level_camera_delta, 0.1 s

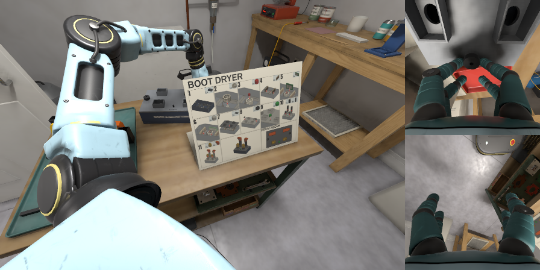R 413 288 -9, 0 100 0, -74 0 67, 112, tips 19 -66 131, 19 66 131, -19 66 131, -19 -66 131. L 16 375 583, 26 97 1, -4 0 100, 25, tips 19 19 132, 19 -22 132, -19 -19 131, -19 20 131. Base. Head 42 48. Camera 472, 0 75 67, 100 0 0

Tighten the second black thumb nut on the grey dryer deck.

R500500500 L500500500500500500498t500499499i500500499m500506499r500496500 B500500500
